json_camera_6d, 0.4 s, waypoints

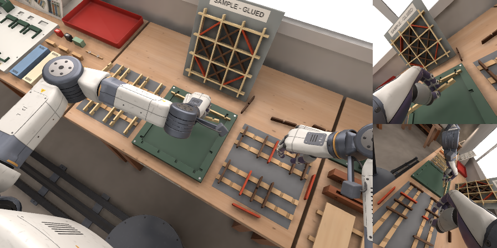R 279 92 612, 5 45 89, -86 -44 27, 7, tips 15 31 124, 16 62 125, 6 44 74, -10 40 66, -21 39 59. L 53 -29 756, 8 35 93, -36 89 -30, 0, tips 15 -39 124, 24 -55 125, 5 -54 126, -9 -40 61, -20 -38 55. Camera 740, -5 -45 -89
{"right": {"position": [0.279, 0.092, 0.612], "rotation": [-0.514, 0.777, -0.364, -0.856, -0.441, 0.269], "gripper": 0.007, "thumb": [0.015, 0.031, 0.124], "index": [0.016, 0.062, 0.125], "middle": [0.006, 0.044, 0.074], "ring": [-0.010, 0.040, 0.066], "little": [-0.021, 0.039, 0.059]}, "left": {"position": [0.053, -0.029, 0.756], "rotation": [0.931, 0.307, -0.198, -0.355, 0.886, -0.298], "gripper": 0.000, "thumb": [0.015, -0.039, 0.124], "index": [0.024, -0.055, 0.125], "middle": [0.005, -0.054, 0.126], "ring": [-0.009, -0.040, 0.061], "little": [-0.020, -0.038, 0.055]}}

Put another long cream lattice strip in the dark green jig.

{"right": {"position": [0.279, 0.091, 0.612], "rotation": [-0.514, 0.777, -0.364, -0.856, -0.441, 0.269], "gripper": 0.007, "thumb": [0.015, 0.032, 0.125], "index": [0.015, 0.062, 0.125], "middle": [0.006, 0.044, 0.074], "ring": [-0.010, 0.040, 0.066], "little": [-0.021, 0.039, 0.060]}, "left": {"position": [0.069, 0.004, 0.771], "rotation": [0.846, 0.459, -0.271, -0.523, 0.816, -0.247], "gripper": 0.000, "thumb": [0.018, -0.061, 0.115], "index": [0.022, -0.045, 0.121], "middle": [0.005, -0.042, 0.120], "ring": [-0.009, -0.040, 0.061], "little": [-0.019, -0.038, 0.055]}}
